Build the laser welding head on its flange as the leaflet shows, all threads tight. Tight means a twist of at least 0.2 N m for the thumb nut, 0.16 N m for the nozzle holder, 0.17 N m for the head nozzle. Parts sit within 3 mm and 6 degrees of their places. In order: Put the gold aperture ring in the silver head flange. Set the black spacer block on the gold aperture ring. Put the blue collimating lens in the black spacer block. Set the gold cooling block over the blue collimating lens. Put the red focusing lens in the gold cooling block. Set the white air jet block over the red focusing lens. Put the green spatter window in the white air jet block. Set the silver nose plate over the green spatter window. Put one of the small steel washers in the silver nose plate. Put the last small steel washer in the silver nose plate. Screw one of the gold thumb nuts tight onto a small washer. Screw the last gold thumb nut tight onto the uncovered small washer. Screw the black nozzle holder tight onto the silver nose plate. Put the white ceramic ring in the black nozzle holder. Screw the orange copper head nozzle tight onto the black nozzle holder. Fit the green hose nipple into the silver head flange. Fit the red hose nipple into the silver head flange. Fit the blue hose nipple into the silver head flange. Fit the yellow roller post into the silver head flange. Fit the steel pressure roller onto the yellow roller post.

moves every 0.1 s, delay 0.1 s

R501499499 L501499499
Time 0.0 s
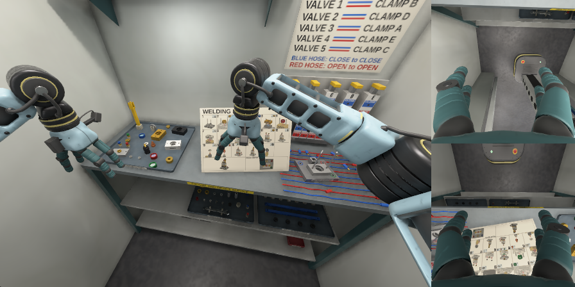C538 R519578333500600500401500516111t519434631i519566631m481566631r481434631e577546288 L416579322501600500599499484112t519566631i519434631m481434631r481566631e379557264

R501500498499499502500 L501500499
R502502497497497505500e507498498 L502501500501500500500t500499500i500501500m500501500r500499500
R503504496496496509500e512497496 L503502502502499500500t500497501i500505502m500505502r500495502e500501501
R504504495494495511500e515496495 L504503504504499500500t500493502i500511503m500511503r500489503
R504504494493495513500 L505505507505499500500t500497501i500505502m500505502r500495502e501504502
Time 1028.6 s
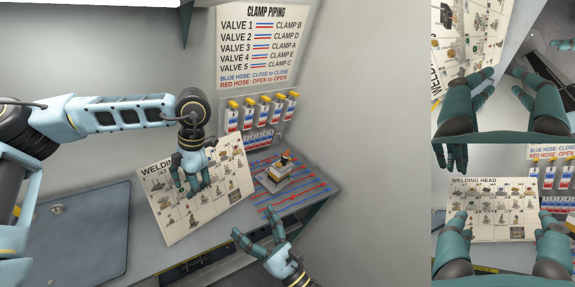C538 R530617301449493586586500551111t519434631i519566631m481566631r481434631e593605188 L483587312488599488572500431029t519523631i519477631m481477631r481523631e415537301

B491512502
hold
hold
hold
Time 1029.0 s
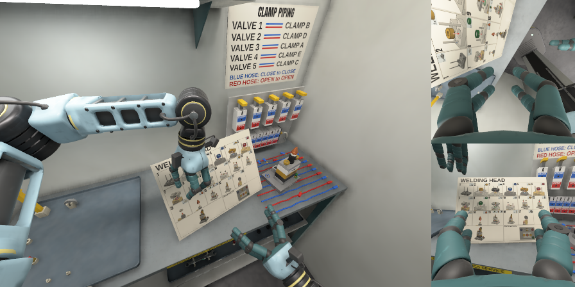C538 R530617301449493586586500551111t519434631i519566631m481566631r481434631e594605188 L483587312488599488572500431029t519523631i519477631m481477631r481523631e417537302

hold
hold
hold
hold
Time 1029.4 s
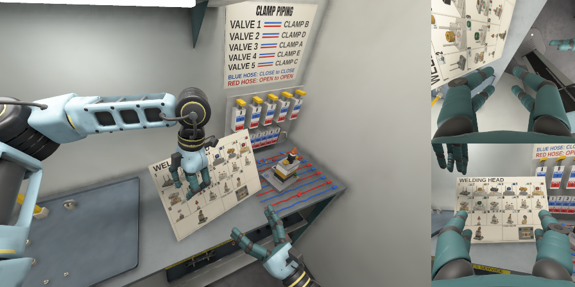C538 R529617301449493586586500551111t519434631i519566631m481566631r481434631e594605188 L483587312488599488572500431029t519523631i519477631m481477631r481523631e416537301

hold
L496500498
L489500496
L479500493
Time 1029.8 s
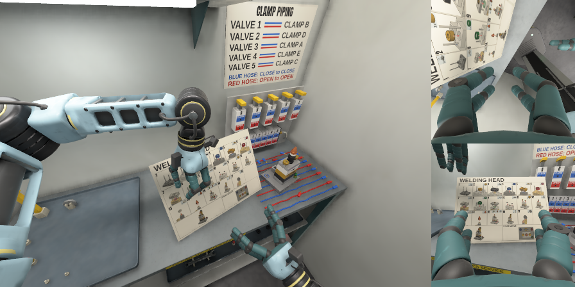C538 R529617301449493586586500551111t519434631i519566631m481566631r481434631e593605187 L481587311488599488572500431029t519523631i519477631m481477631r481523631e414537300

L470501491
L461502489
L453502488
L447503488
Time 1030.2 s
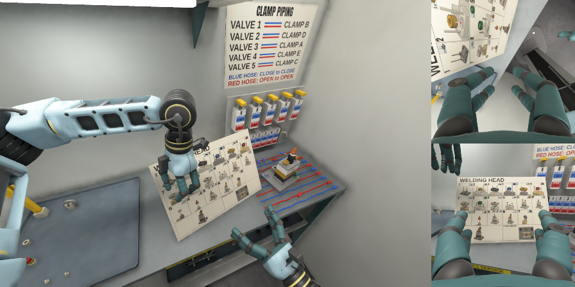C538 R529617301449493586586500551111t519434631i519566631m481566631r481434631e593605188 L473588309488599488572500431029t519523631i519477631m481477631r481523631e404539295

L443504488
L442508488
L442512488
L443515488
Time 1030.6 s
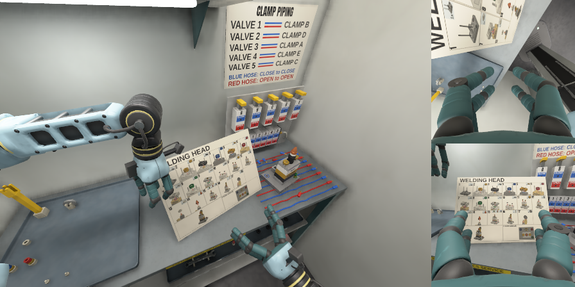C538 R529617301449493586586500551111t519434631i519566631m481566631r481434631e594605188 L456590306489599488572500431029t519523631i519477631m481477631r481523631e390545283

L443517488
L443518488
L443518488
L444518489
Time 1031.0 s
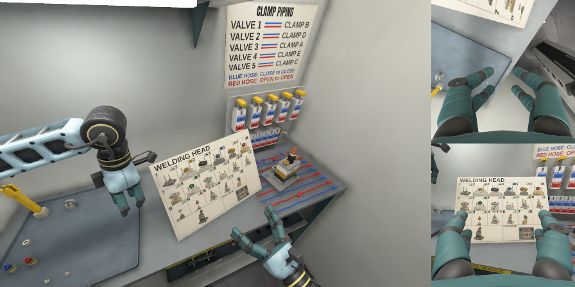C538 R529617301449493586586500551111t519434631i519566631m481566631r481434631e594605188 L438595303489599488572500431029t519523631i519477631m481477631r481523631e380552267

L445518490
L445518489
L444518489e493521446
L444519488
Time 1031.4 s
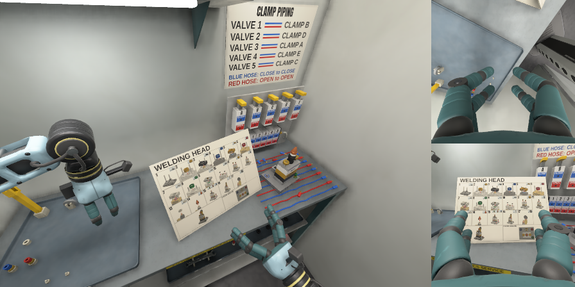C538 R529617301449493586586500551111t519434631i519566631m481566631r481434631e594605188 L418601299489599488573500431029t519523631i519477631m481477631r481523631e375558249

L444520488
L445523489e502504453
Re499499500 L445524489
L445525490e504493463
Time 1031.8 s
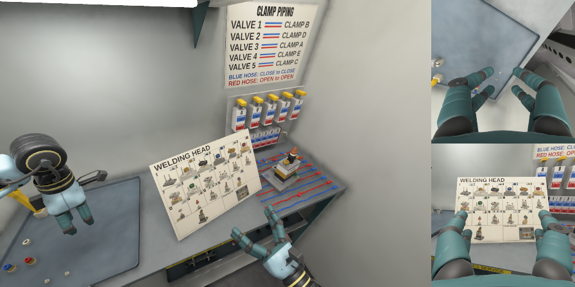C538 R529618301449493586586500551111t519434631i519566631m481566631r481434631e594605188 L404608297489599488573499431029t519523631i519477631m481477631r481523631e376562235

L445527491
L445526492
L445525492
L445524492e504500483
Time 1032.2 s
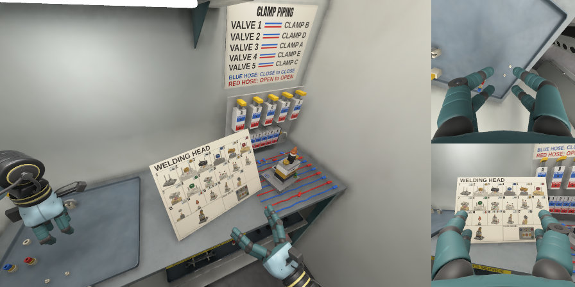C538 R529617301449493586586500551111t519434631i519566631m481566631r481434631e594605188 L387616294489599488573499431029t519523631i519477631m481477631r481523631e377560226

L445524492
L444524491
L444525491
L448527491e501502498
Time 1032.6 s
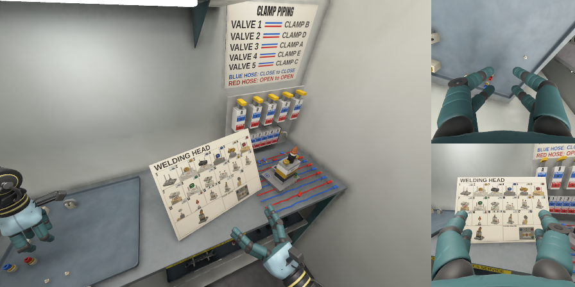C538 R529617301449493586586500551111t519434631i519566631m481566631r481434631e594605188 L367624291489599488573499431029t519523631i519477631m481477631r481523631e378560223

L456530492
L470532493
L483533495
L492528497
